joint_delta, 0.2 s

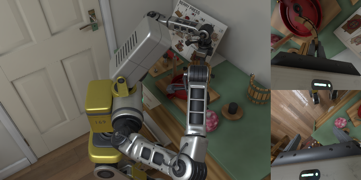R joints 120 43 -71 111 -52 115 -99, 301 -160 371, 0 0 -100, 0 100 0, 110. L joints 114 67 -111 101 -81 90 4, 429 354 166, 0 1 -100, 47 88 1, 8. Torso joints 330. Base. Camera 166 -804 1198, -7 69 -72, 100 1 -9

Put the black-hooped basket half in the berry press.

L505511499523500506421492 B500500500
